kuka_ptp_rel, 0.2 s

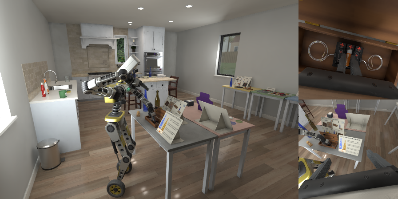R joints 58 125 -33 113 -24 71 -57, 303 -358 534, 53 59 -61, 81 -57 14, 110. L joints 29 47 -66 114 -152 85 93, 366 217 32, 25 15 -96, 51 -86 0, 14. Torso joints 448. Base. Camera 483 -1546 777, -10 96 -26, 100 10 0

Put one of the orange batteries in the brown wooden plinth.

L: PTP_REL {A1 0.01, A2 -0.08, A3 -0.02, A4 -0.17, A5 0.05, A6 0.01, A7 -0.07}
L: GRIP(28.6)
